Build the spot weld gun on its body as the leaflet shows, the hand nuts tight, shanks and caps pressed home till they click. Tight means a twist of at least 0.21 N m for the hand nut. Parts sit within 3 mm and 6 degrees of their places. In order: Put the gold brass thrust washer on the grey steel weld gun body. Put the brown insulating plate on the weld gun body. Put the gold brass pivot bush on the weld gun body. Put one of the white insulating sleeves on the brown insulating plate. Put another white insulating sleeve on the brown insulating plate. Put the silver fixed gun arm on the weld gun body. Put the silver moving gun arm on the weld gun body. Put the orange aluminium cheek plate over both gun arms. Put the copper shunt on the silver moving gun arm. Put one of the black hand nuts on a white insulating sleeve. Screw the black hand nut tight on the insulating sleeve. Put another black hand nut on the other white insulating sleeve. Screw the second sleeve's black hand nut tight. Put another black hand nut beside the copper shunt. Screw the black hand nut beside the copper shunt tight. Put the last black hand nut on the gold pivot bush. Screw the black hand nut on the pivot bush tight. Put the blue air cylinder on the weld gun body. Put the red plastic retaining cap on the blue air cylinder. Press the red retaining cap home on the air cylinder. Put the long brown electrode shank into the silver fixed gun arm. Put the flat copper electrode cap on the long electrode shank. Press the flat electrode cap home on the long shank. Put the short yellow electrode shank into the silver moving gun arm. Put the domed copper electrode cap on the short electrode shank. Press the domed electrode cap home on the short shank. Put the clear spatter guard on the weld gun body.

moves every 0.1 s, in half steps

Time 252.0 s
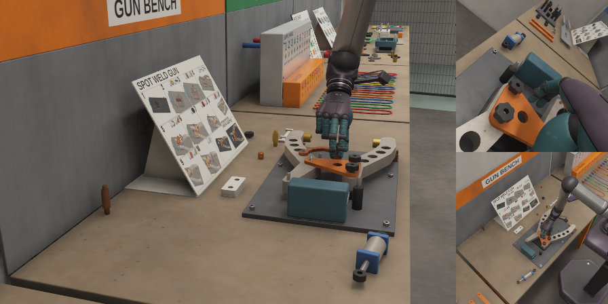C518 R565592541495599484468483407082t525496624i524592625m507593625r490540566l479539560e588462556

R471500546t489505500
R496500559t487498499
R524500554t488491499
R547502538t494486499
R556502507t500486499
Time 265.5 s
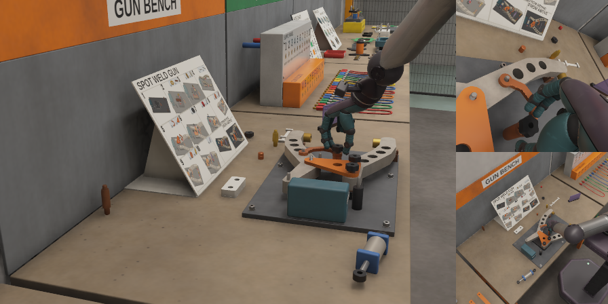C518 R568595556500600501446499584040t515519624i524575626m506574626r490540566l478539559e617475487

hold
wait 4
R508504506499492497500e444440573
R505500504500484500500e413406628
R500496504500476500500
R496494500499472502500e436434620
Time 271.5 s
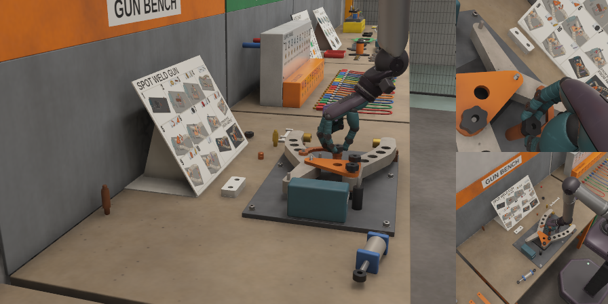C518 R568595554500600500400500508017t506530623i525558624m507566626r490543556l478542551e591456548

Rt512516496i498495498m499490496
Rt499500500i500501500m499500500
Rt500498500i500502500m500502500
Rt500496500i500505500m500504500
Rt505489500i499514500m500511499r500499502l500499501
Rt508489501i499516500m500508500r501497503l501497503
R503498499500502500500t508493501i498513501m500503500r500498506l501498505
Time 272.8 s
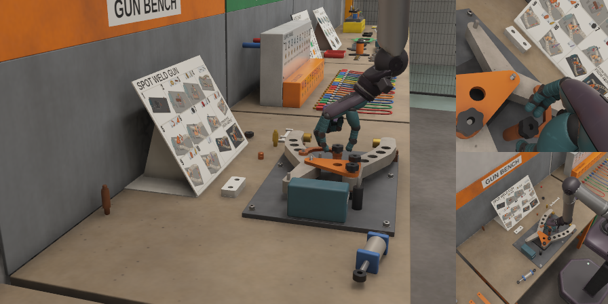C518 R568594555500600500401500511040t514519624i524575625m506574626r490540563l478539557e591455548

R502490501r500500502
R502480501r500500502
R502468501l500500501
R504468502
R504476502
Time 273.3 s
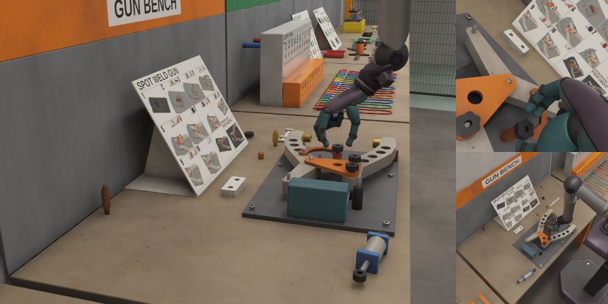C518 R568590555500600500401500511040t514519624i524574625m506574626r490540566l479539559e594452548

hold
hold
hold
R501496503t501499500
R499480508
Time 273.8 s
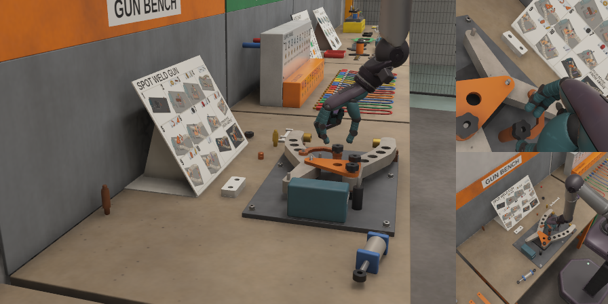C518 R568589555500600500401500511040t515519624i524574625m506574626r490540566l479539559e595450548

R495464517500498500500
R483464538500496500500
R469476561500494500500e512480558
R452492588500492500500e501498586
R441504609500490500500e499512611
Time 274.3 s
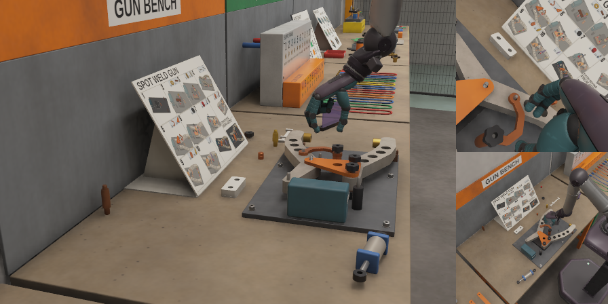C518 R562584565500600500400500507041t515518624i524574625m506574626r490540566l479539559e598445556

R436510625500488500500e504522631
R433514632500488500500e511528638
R434514635499488502500e519534644
R432514634499488502500e530542651
R432514634499486502500e546550663
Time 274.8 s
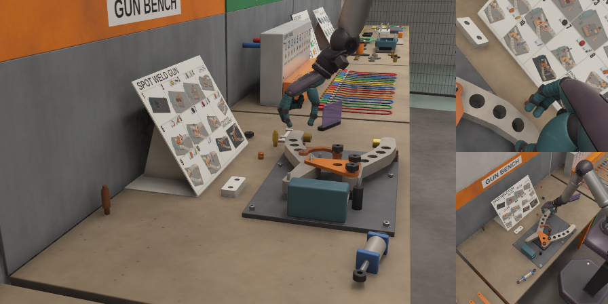C518 R549587588501600500400501499041t515518624i524574625m506574626r490540566l479539559e599451583

R436514629500486500500e565564675
R446512612e580572671
R458510591502492501500
R463506573
R465500570503496503500
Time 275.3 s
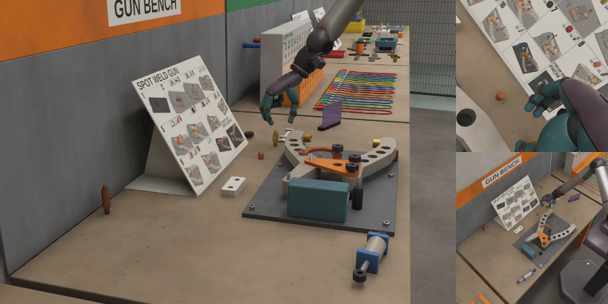C518 R537591609502600500400502491041t515518624i524574625m506574626r490540566l479539559e615467618

R459496583502496505500
R447500601501492503500
R439506618499490502500
R433510626497488501500
R438516621497488501500
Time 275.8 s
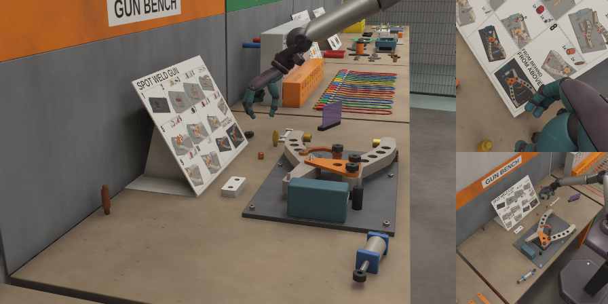C518 R525592631501600500401501486041t515518624i524574625m506574626r490540566l479539559e631498635

R445520609499488502500
R458532584
R475544557501494503500
R486544531
R495530515502498501500
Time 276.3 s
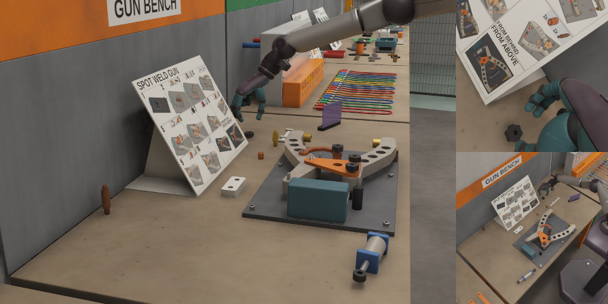C518 R518599645500600500402500481041t515518624i524574625m506574626r490540566l479539559e624516629

hold
hold
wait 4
R502498496
hold
R502498496
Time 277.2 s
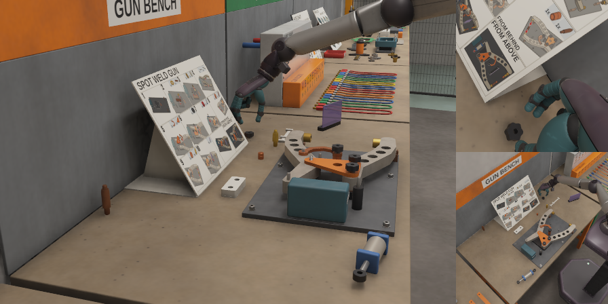C518 R518600646500600500402500481041t515518624i524574625m506574626r490540566l479539559e623518628

hold
hold
R501502498500486500500
R501508498500474500500
R501514498500462500500
R501518498500458500500
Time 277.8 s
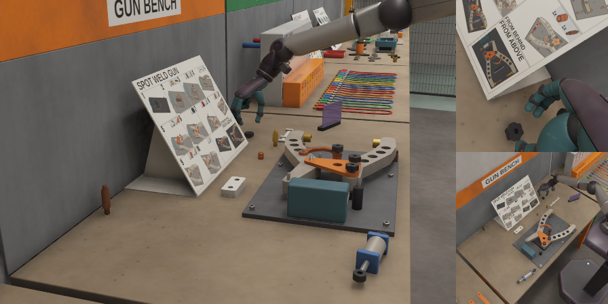C518 R517602646500600500405500470041t515518624i524574625m506574626r490540566l479539559e620521625

R503518499500458500500
R504516495500464500500
R507510494500476500500
R508508492500486500500e454512447
Re476506470
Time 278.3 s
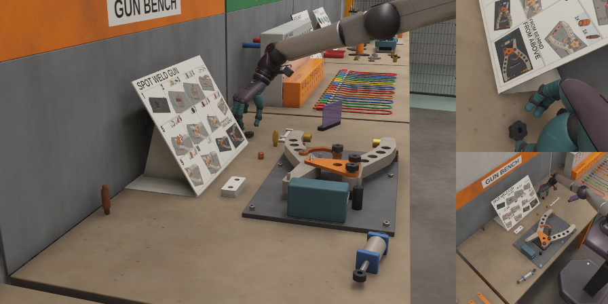C518 R517605646500600500413500450041t515518624i524574625m506574626r490540566l479539559e607525612

hold
hold
hold
hold
hold
hold
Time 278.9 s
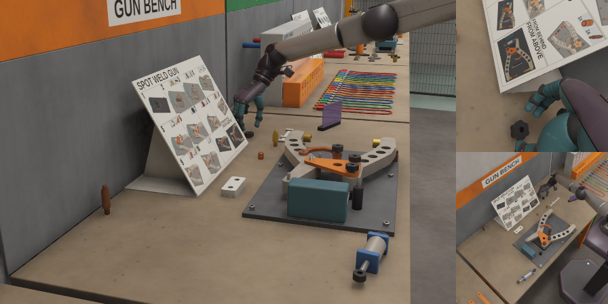C518 R518605645500600500414500449041t515518624i524574625m506574626r490540566l479539559e605526610

R508488497
R516478494e568488569
R535476489
R556480481
R570484474
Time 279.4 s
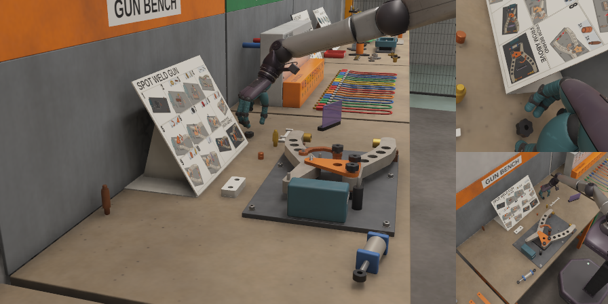C518 R523602644501600501414501449041t515518624i524574625m506574626r490540566l479539559e618523623

R574490471
R560492474
R539496482
hold
hold
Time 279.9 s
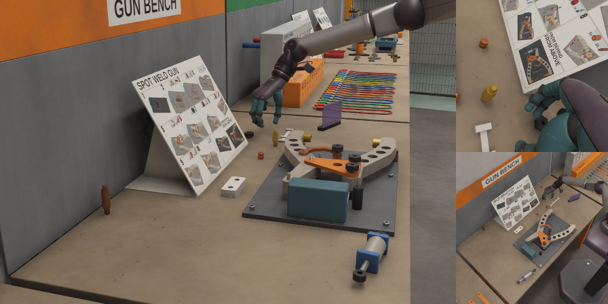C518 R532601641500600501414500449041t515518624i524574625m506574626r490540566l479539559e633521633

hold
hold
B501500500
B508496500
B521488500
B534480500
